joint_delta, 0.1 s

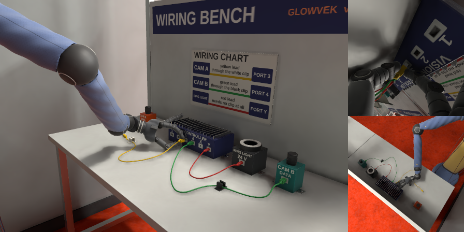R joints 55 46 -105 82 35 -69 54, 922 -502 45, 76 -55 -34, 57 33 76, 66, tips 0 -23 176, 15 127 155, -15 5 177. Torso joints 928. Base. Camera 87 -1428 518, 63 73 -28, 76 -65 1

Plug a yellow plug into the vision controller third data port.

R498500504498495503502485t500505496i500501500m500489494 B500500500
